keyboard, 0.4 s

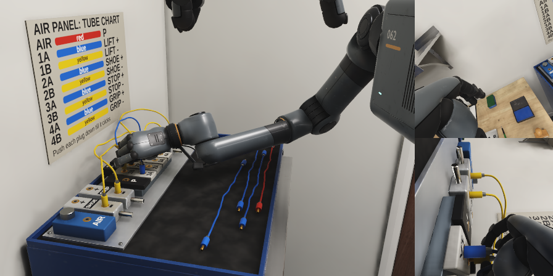R -219 394 876, -77 55 33, -57 -34 -75, 0, tips 15 35 107, 25 57 109, 6 45 64, -14 43 56. L 42 11 320, 0 100 0, 100 0 -1, 96, tips 17 13 122, 29 -106 123, 6 -107 125, -18 -107 121. Base. Camera 453, 0 35 94, 100 0 0

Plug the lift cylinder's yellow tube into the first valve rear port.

R> f1
